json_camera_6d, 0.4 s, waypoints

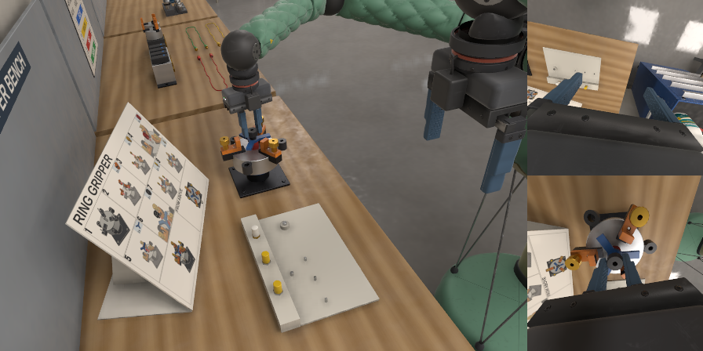R -30 -117 1034, 10 79 61, 90 -34 28, 27. L 246 -27 507, 10 79 61, 24 57 -78, 110. Camera 686, -10 -79 -61
{"right": {"position": [-0.030, -0.117, 1.034], "rotation": [-0.428, -0.516, 0.742, 0.898, -0.336, 0.284], "gripper": 0.027}, "left": {"position": [0.246, -0.027, 0.507], "rotation": [0.966, -0.224, 0.128, 0.237, 0.573, -0.785], "gripper": 0.110}}

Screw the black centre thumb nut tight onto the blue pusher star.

{"right": {"position": [-0.030, -0.118, 1.034], "rotation": [-0.414, -0.521, 0.746, 0.904, -0.329, 0.271], "gripper": 0.042}, "left": {"position": [0.246, -0.027, 0.507], "rotation": [0.966, -0.223, 0.129, 0.237, 0.572, -0.785], "gripper": 0.110}}
